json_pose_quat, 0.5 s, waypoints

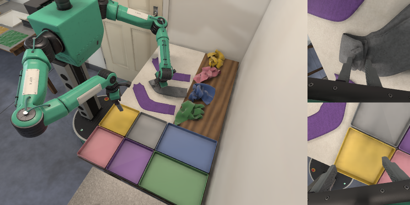R 444 -185 181, 14 10 -98, 57 -82 0, 100. L 531 163 47, -38 32 -87, 66 -56 -50, 28. Base. Camera 894 -695 1013, -26 56 -79, 91 42 0
{"right": {"position": [0.444, -0.185, 0.181], "rotation": [0.028, -0.951, -0.298, -0.082], "gripper": 0.100}, "left": {"position": [0.531, 0.163, 0.047], "rotation": [0.235, -0.876, -0.407, 0.109], "gripper": 0.028}, "base": [0.000, 0.000, 0.000]}

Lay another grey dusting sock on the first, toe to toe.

{"right": {"rotation": [0.028, -0.950, -0.299, -0.082]}, "left": {"position": [0.520, 0.175, 0.075], "rotation": [0.142, -0.896, -0.416, 0.066], "gripper": 0.037}}
